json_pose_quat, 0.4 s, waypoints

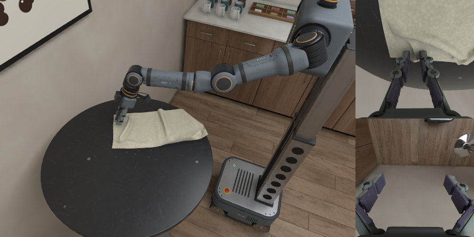R 402 -338 1417, 0 0 -100, 0 100 0, 106. L 696 478 1103, 28 25 -93, -65 76 0, 19. Camera 223 1088 1908, 22 -65 -73, -93 -38 5
{"right": {"position": [0.402, -0.338, 1.417], "rotation": [0.001, 0.000, -1.000, 0.000], "gripper": 0.106}, "left": {"position": [0.696, 0.478, 1.103], "rotation": [0.179, -0.339, 0.921, 0.067], "gripper": 0.019}}

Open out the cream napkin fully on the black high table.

{"right": {"position": [0.402, -0.337, 1.417], "rotation": [0.000, 0.000, -1.000, 0.001]}, "left": {"position": [0.695, 0.479, 1.102], "rotation": [0.183, -0.334, 0.922, 0.064]}}
